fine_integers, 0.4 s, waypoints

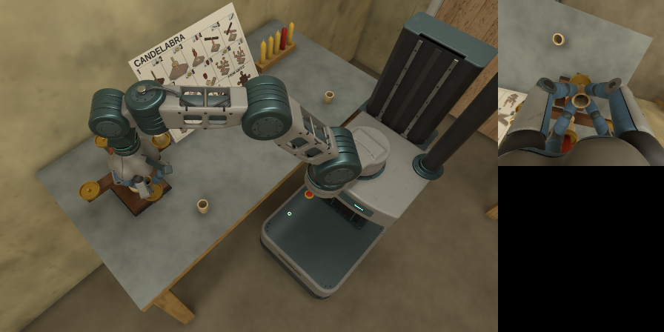R 589 -317 202, 1 0 -100, 88 -47 0, 24, tips 0 -22 156, 22 0 157, 0 21 158, -21 0 157. Base. Camera 688 142 938, -37 -36 -86, -71 70 1
58938,-31693,20197,26880,16217,76,2413,0,-2196,15617,2219,0,15700,0,2117,15761,-2092,0,15737,0,0,0

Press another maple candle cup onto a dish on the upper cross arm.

58932,-31718,19172,26838,16202,118,558,0,64,14368,-1240,0,13401,0,-1474,13334,1399,0,13441,-7,-1,-1
